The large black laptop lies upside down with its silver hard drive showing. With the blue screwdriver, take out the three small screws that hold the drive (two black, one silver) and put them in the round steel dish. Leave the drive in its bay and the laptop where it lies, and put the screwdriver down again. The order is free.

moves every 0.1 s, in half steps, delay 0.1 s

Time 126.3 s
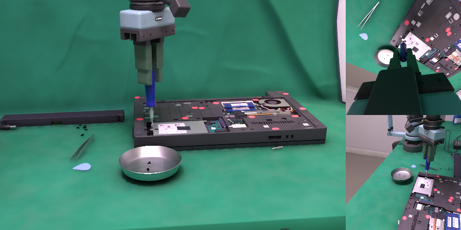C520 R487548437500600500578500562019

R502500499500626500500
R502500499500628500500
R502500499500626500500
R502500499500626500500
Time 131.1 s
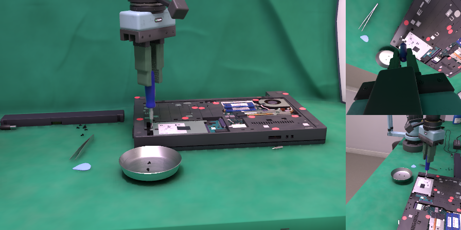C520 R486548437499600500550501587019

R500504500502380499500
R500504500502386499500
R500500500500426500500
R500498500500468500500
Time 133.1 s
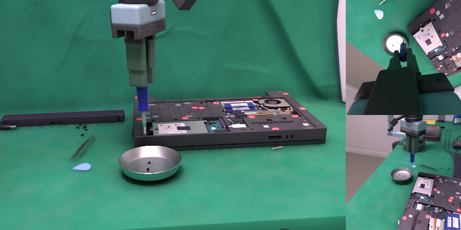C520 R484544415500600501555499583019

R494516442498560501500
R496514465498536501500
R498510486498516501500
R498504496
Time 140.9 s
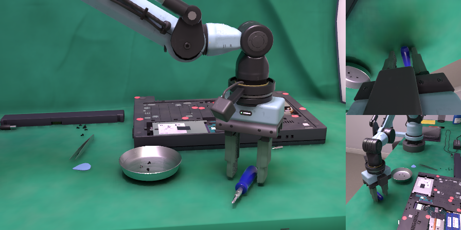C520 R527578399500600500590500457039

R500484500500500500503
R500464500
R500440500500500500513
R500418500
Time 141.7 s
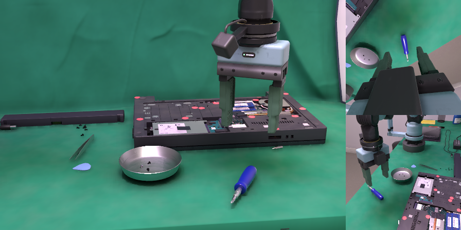C520 R527552399500600500590500457066

R500458500
R500482500
hold
hold
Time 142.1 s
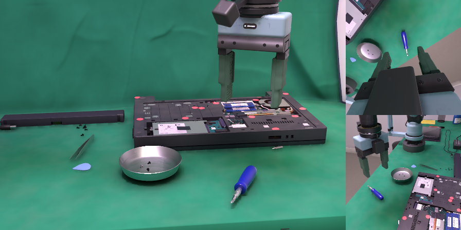C520 R527546399500600500590500457066

R500500500
hold
hold
hold
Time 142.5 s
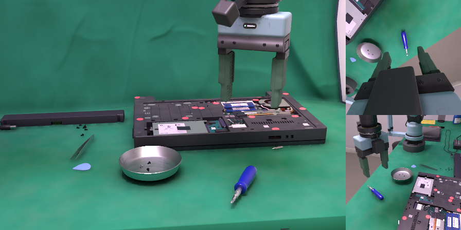C520 R527546399500600500590500457066

hold
hold
hold
hold
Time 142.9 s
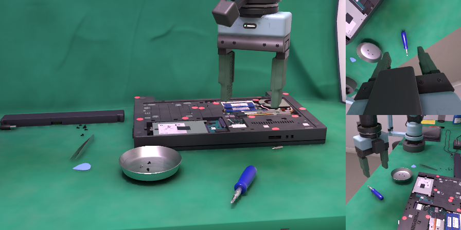C520 R527546399500600500590500457066

done
